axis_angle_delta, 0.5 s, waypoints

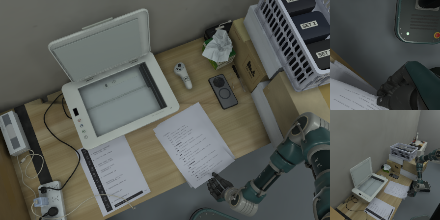R 229 -293 780, 70 -51 -50, -41 30 -86, 0, tips 15 41 126, 21 53 126, 4 50 127, -13 49 122, -28 52 109. Camera 403 -109 1913, 10 -31 -94, -93 -36 2

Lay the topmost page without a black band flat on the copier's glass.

position: -1.0 0.7 -0.1; rotation: -0.83 -0.56 0.00 0.1; gripper: 0.0; thumb: 0.1 1.8 -0.6; index: -0.1 -1.2 -0.4; middle: 0.0 -0.7 -0.3; ring: 0.0 -0.2 0.0; little: 0.0 -0.4 0.0
